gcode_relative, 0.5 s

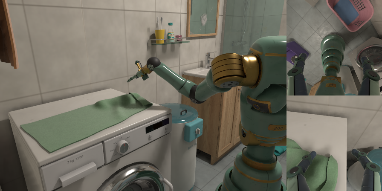R -322 -531 968, -53 -66 -53, -81 58 10, 57, tips 0 -35 97, 0 33 98. L 358 -3 1022, 0 0 -100, 0 -100 0, 83, tips 0 50 96, 0 -49 97. Camera 711 -394 1204, -95 -8 -30, -7 100 -3

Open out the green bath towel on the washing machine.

T1 G91 G1 X1.4 Y-5.0 Z-31.5 A3.8 B1.2 C-4.0 S48.2
T1 M100 (thumb) 0.0 3.2 -0.9
T1 M100 (index) 0.0 -2.6 -0.7
